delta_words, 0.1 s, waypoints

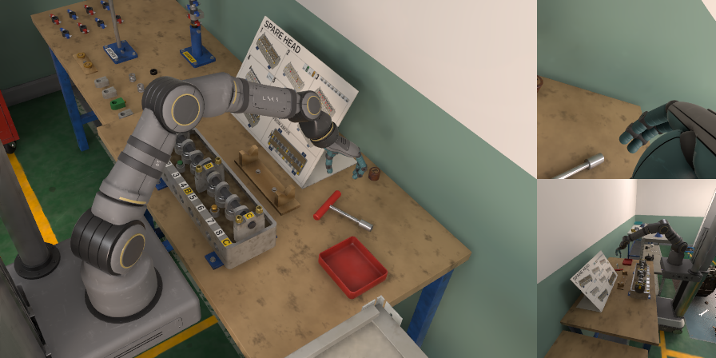R 191 937 944, 0 100 0, 99 0 -14, 46, tips 13 10 105, 17 69 105, 4 69 105. Base. Camera 1101, 1 72 70, 100 -2 0

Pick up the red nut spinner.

R left 18 down 33 away 12 cw 16 close 1t500500500i500500500m500500500 B500500500
